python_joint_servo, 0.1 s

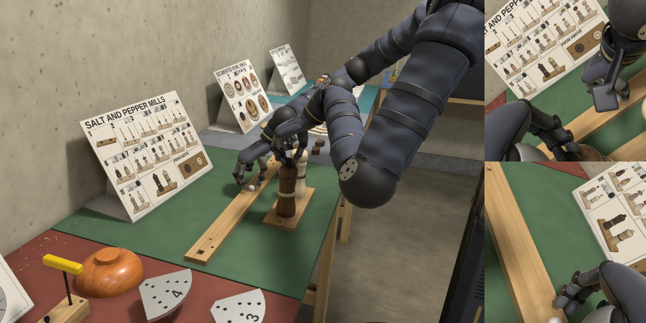R joints 48 18 -86 73 34 -36 32, 538 9 41, 0 0 -100, 76 65 0, 31, tips 15 24 124, 24 70 125, 6 70 125, -10 40 66, -21 39 59. L joints 18 30 -57 128 -2 -94 64, 397 93 179, 0 0 -100, -100 -5 0, 11, tips 15 -34 124, 24 -60 125, 6 -59 125, -10 -43 56, -22 -42 51. Torso joints 885. Base. Camera 120 1014 579, 38 -84 -39, -91 -41 2
right.servo_j([0.843, 0.320, -1.507, 1.270, 0.598, -0.634, 0.552])
right.gripper.move(0.031)
right.move_thumb(0.015, 0.024, 0.124)
right.move_index(0.024, 0.070, 0.125)
right.move_middle(0.006, 0.070, 0.125)
right.move_ring(-0.010, 0.040, 0.066)
right.move_little(-0.021, 0.039, 0.059)
left.servo_j([0.314, 0.527, -0.991, 2.234, -0.026, -1.643, 1.115])
left.gripper.move(0.011)
left.move_thumb(0.015, -0.034, 0.124)
left.move_index(0.024, -0.060, 0.125)
left.move_middle(0.006, -0.059, 0.125)
left.move_ring(-0.010, -0.043, 0.056)
left.move_little(-0.022, -0.042, 0.051)
torso.move(0.885)
base.move(0.000, 0.000, 0.000)

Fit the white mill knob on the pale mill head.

right.servo_j([0.835, 0.304, -1.516, 1.227, 0.594, -0.602, 0.549])
right.move_thumb(0.015, 0.023, 0.125)
right.move_index(0.024, 0.069, 0.126)
right.move_middle(0.006, 0.069, 0.126)
left.servo_j([0.313, 0.527, -0.992, 2.230, -0.026, -1.640, 1.115])
left.gripper.move(0.000)
left.move_thumb(0.017, -0.044, 0.121)
left.move_index(0.023, -0.053, 0.123)
left.move_middle(0.006, -0.056, 0.124)
left.move_ring(-0.010, -0.043, 0.055)
